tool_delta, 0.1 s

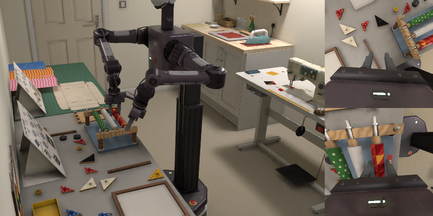R -268 888 1904, 0 100 0, 91 0 41, 39. L -154 782 1529, -42 91 6, 12 0 99, 34. Base. Camera 997, 1 41 91, 100 -1 0

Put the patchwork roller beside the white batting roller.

R500500500500500501507 L500500500 B500500500
